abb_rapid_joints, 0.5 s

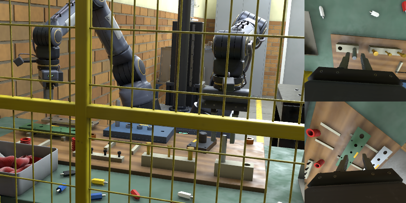R joints 2 26 -9 87 -18 64 49, 493 -327 104, 0 0 -100, -79 -61 0, 44. L joints 0 54 4 44 -23 83 6, 644 237 110, 0 0 -100, 0 -100 0, 34. Torso joints 480. Base. Camera 1566 296 376, -95 -25 -20, -26 96 4
T_ROB_R: MoveAbsJ [2.4,26.2,-9.1,87.2,-17.5,63.9,49.1], vmax, fine, tool0;
T_ROB_R: g_MoveTo 44.1;
T_ROB_L: MoveAbsJ [-0.3,53.7,3.9,44.3,-23.2,83.4,5.8], vmax, fine, tool0;
T_ROB_L: g_MoveTo 34.2;
Set_torso [480.5];
Set_base [0.0,0.0,0.0];

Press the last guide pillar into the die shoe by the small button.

T_ROB_L: MoveAbsJ [0.3,54.4,3.7,46.1,-23.2,80.9,6.0], vmax, fine, tool0;
Set_base [0.1,0.0,0.0];
